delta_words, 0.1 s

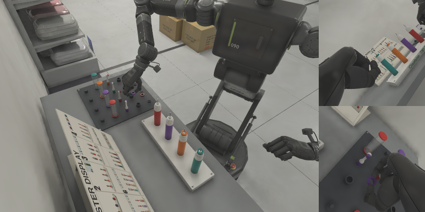R -119 684 745, 0 100 0, -80 0 -60, 8, tips 17 31 106, 18 62 108, 6 45 64, -10 42 57, -21 41 52. L 386 623 372, -79 61 -10, 62 77 -15, 0, tips 35 -65 102, 21 -42 64, 6 -40 64, -10 -38 59, -22 -37 55. Base. Camera 741, 1 72 70, 100 -2 0

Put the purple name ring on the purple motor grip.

R right 2 up 37 near 1 tipaway 0 close 4t500502499i501496498m500500500r500500500l500500500 L right 0t500500499m500500500r500500500l500500500 B500500500
